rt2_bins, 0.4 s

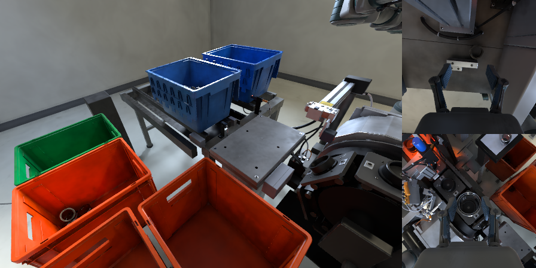R 699 -296 1060, 49 32 -81, 47 -88 -6, 54. L 494 202 784, 19 -6 -98, -31 -95 0, 74. Base. Camera 1094 -578 1212, -67 -39 -63, -46 89 -6

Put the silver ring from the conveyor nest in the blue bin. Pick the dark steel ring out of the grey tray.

0 128 128 128 128 128 128 138 127 109 93 128 128 115 59 128 128 128
